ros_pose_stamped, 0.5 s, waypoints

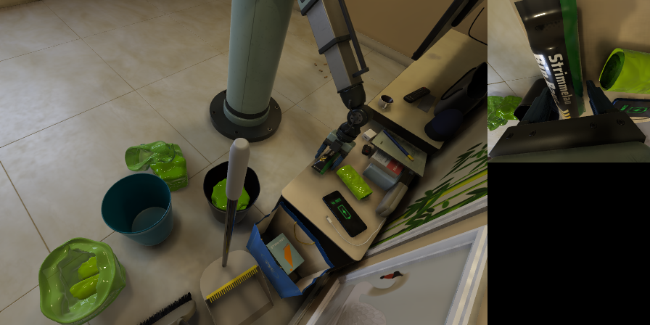R 619 282 380, 19 -19 -96, 70 72 0, 66. Camera 1148 -126 1097, -57 9 -82, 0 99 11
pose: {position: {x: 0.6187, y: 0.2815, z: 0.3796}, orientation: {x: 0.373, y: 0.918, z: -0.051, w: 0.126}}
gripper: {position: 0.0662}

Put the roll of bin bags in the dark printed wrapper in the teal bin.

pose: {position: {x: 0.5985, y: 0.3008, z: 0.3798}, orientation: {x: 0.373, y: 0.918, z: -0.051, w: 0.126}}
